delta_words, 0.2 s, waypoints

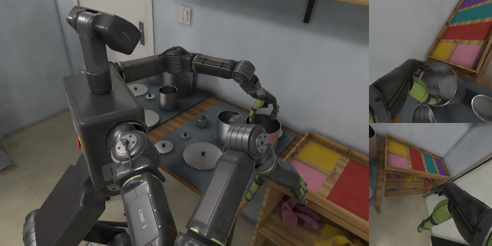R 227 541 456, 0 100 0, 98 0 18, 96, tips 15 -12 123, 21 106 124, 4 106 125, -13 107 122, -28 104 102. L 314 615 891, 0 100 0, -96 0 -27, 73, tips 15 -3 124, 24 -90 125, 6 -91 125, -10 -40 66, -22 -39 60. Base. Camera 1611, 1 59 81, 100 -2 0

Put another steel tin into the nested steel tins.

R right 0 L down 10 near 1 open 1t500500500i500500500m500500500r500500500l500500500 B500500500
